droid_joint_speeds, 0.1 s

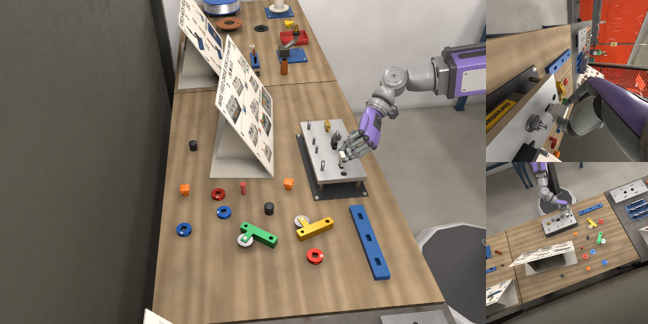R joints 19 78 7 57 -55 -145, 653 -70 110, 74 -12 -66, 13 99 -3, 6, tips 16 30 123, 15 69 123, 7 33 78, -8 29 70, -17 31 62. Torso joints 708. Base. Camera 1060 698 834, -12 -74 -67, -98 20 -5

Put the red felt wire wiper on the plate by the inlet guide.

[-0.04, -0.04, -0.014, -0.01, 0.14, -0.08, 1.00, 0.000, 0.000, 0.000, 0.000, 0.000, 0.000, 0.000, 0.000, 0.000, 0.000, 0.000, 0.000, 0.000, 0.000, 0.000, 0.000, 0.000, 0.000, 0.00]
